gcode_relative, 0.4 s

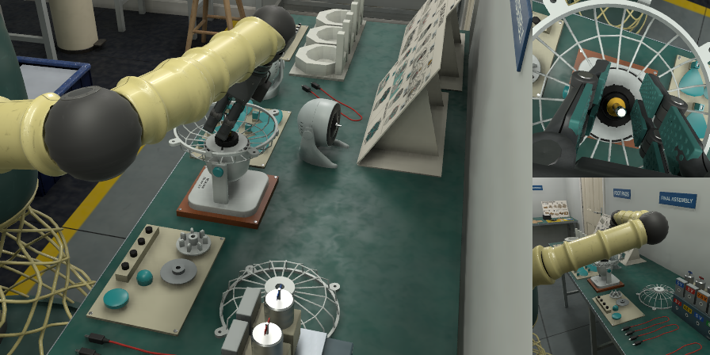R 595 74 183, -45 5 -89, 11 99 0, 34. Base. Camera 858 -1042 844, -13 81 -57, 99 15 -1

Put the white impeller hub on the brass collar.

G91 G1 X-1.9 Y-3.1 Z44.8 A0.3 B-0.4 C0.8 S38.1
